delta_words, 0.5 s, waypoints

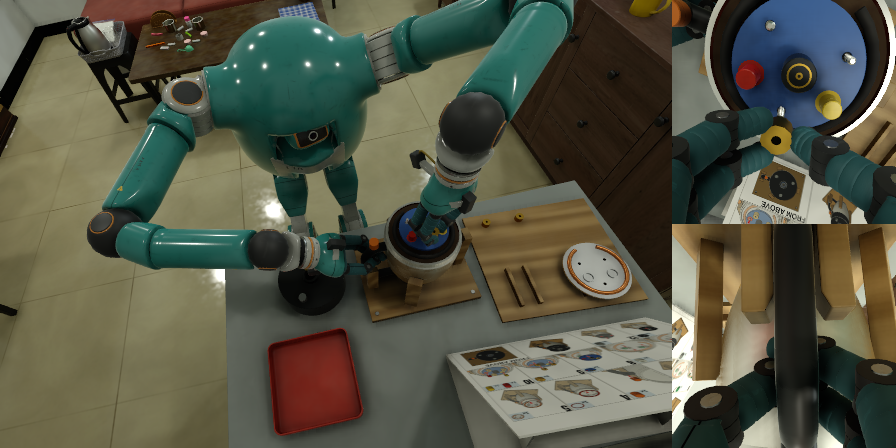R 16 654 323, 83 54 15, -18 0 98, 0, tips 0 13 138, 12 -1 141, -12 -4 141. L 118 536 315, -4 100 -1, 86 5 52, 9, tips 0 12 145, 12 -15 146, -12 -13 146. Base. Camera 784, -9 84 53, 99 11 0

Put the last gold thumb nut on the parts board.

R left 3 up 1 near 3 tipaway 0t500518484i500483489m500484490 L right 65 up 3 away 44 cw 16 close 9t500494497i500506498m500504499 B500500500
